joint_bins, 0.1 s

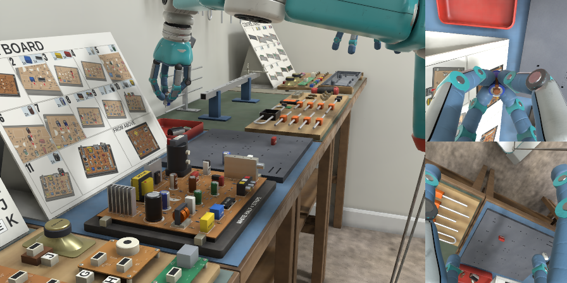R joints 107 17 -54 102 106 -105 21, 286 49 210, 0 0 -100, 0 100 0, 126, tips 0 -73 123, 72 0 123, 0 72 123, -72 0 123. L joints 91 70 -81 80 -85 77 -85, 588 384 111, 22 1 -98, -40 -91 -9, 10, tips 0 12 122, 11 0 123, 0 -12 123, -12 0 122. Torso joints 333. Base. Camera -154 1114 296, 62 -74 -27, -77 -64 0

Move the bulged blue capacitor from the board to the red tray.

128 128 128 128 128 128 128 255 128 128 128 128 128 128 128 128 128 128 128 128 134 113 121 112 130 124 129 0 128 128 128 128 128 128 128 128 128 128 128 128 129 128 128 128
